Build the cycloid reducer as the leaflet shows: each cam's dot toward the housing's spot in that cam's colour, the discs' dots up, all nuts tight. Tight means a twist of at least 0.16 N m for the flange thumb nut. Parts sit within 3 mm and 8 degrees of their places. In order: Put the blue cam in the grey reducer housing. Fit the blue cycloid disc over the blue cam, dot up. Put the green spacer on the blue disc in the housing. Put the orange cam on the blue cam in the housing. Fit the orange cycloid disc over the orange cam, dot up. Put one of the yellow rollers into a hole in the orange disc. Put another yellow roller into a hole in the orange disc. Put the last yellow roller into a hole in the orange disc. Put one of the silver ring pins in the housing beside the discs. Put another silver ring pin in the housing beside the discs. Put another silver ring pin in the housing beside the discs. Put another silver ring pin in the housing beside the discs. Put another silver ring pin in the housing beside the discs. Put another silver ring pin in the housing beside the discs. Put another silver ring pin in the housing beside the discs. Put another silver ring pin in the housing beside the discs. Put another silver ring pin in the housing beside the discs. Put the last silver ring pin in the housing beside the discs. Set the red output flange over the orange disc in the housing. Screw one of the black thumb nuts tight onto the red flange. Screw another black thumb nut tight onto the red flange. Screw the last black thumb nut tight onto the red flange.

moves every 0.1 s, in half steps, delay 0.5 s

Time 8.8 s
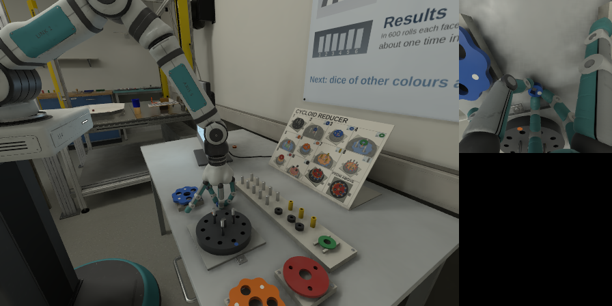C522 R488605401500600500573500432020t500482646i609464633m511515646r489514647l392465634e432456396

R514454378500582500500
R515480374500586500500l501500500
R511502397500570500500i499500501
R505516435499544502500l502501501
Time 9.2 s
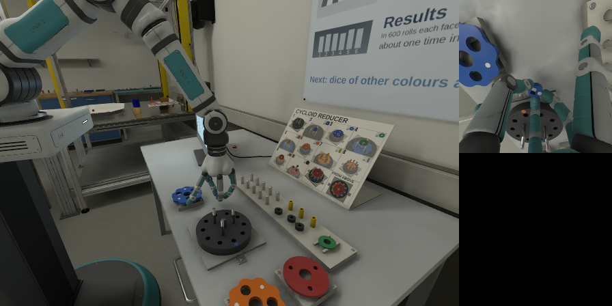C522 R488593398501600500569499427020t500482646i601467639m511515646r489514646l400467640e427448394

R502526469498522501500l505502503
R501528490
R498520499
Ri502500499m489486490l504501502
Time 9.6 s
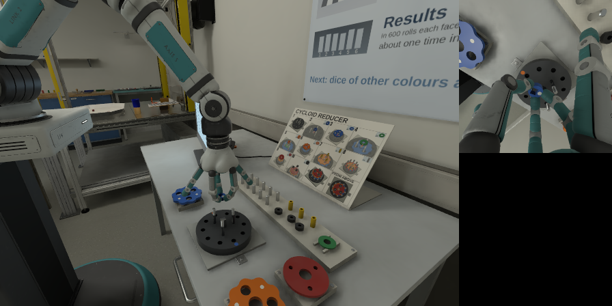C522 R492582374501600500518500402020t500482646i600467640m511515646r489514646l400467640e423443381

R498500499
hold
Rl502501501
R499502502
